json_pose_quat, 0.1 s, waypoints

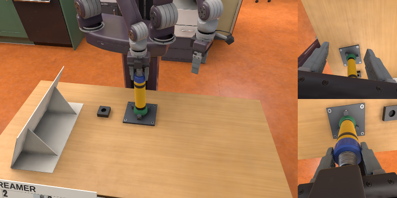R 262 137 266, 0 0 -100, 23 -97 0, 55. L 246 388 377, 0 1 -100, 97 -23 0, 74. Base. Camera 978 395 893, -67 -20 -71, -29 96 1
{"right": {"position": [0.262, 0.137, 0.266], "rotation": [0.002, -0.993, -0.117, -0.001], "gripper": 0.055}, "left": {"position": [0.246, 0.388, 0.377], "rotation": [0.002, -0.785, -0.620, -0.002], "gripper": 0.074}, "base": [0.000, 0.000, 0.000]}

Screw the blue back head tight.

{"right": {"position": [0.262, 0.138, 0.266], "rotation": [0.001, -0.997, -0.074, 0.000], "gripper": 0.044}, "left": {"position": [0.247, 0.388, 0.377], "rotation": [-0.002, -0.782, -0.624, 0.003]}, "base": [0.001, 0.000, 0.000]}
